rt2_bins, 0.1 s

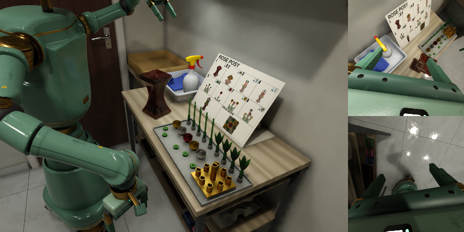R 486 -531 794, 1 0 -100, -57 -82 0, 110. L 529 220 1236, 58 -27 -76, -43 -90 0, 110. Base. Camera 637 -907 1393, -5 84 -53, 100 7 1

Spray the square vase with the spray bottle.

0 128 128 128 128 128 128 0 128 128 128 128 128 128 0 125 143 126
